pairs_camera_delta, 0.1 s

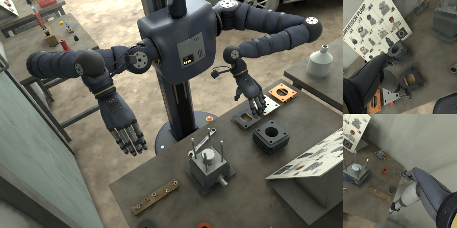R -108 57 731, 16 66 74, 52 58 -63, 96, tips 15 -12 123, 21 106 124, 4 106 125, -13 107 122, -28 104 102. L 306 -31 1049, 16 66 74, -52 -58 63, 96, tips 15 12 123, 21 -106 124, 4 -106 125, -13 -107 122, -28 -104 102. Base. Camera 894, -16 -66 -74

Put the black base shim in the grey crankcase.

R: position x=+0 y=+0 z=+0 | L: position x=+1 y=+5 z=+7
